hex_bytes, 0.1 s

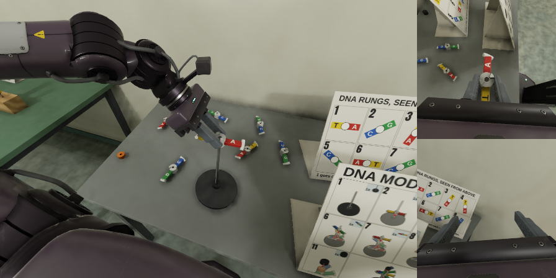R 799 163 37, 8 20 98, 90 -43 1, 110. L 22 288 271, 65 74 -18, -26 0 -97, 27. Base. Head 26 47. Camera 540, 0 73 68, 100 0 0

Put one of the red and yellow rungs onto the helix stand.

8008008008008008000007E57FB80F800800800CBD800800800800800
